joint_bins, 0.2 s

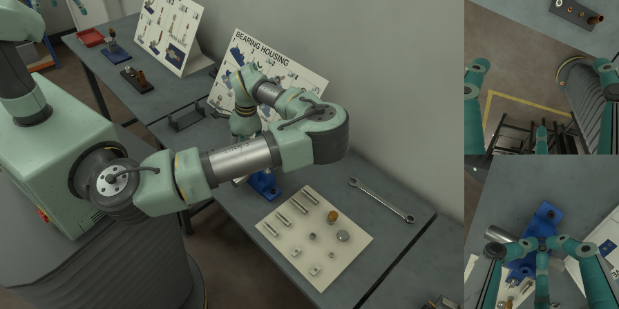R joints 107 42 -111 117 -110 91 -126, 436 -195 96, 0 -1 -100, 99 -16 0, 14, tips 0 -14 145, 14 7 146, -13 8 146. L joints 155 70 -132 81 -135 148 -104, 379 555 324, 0 0 -100, 65 -76 0, 142, tips 0 82 147, 71 -41 147, -71 -41 147. Torso joints 357. Base. Camera -93 -565 792, 52 41 -75, 62 -78 0

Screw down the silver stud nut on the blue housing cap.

122 129 137 127 123 136 204 0 128 129 128 127 128 128 128 128 128 128 128 128 128 128 128 128 255 128 128 128 128 128 128 128 128 128 128 128 128 128
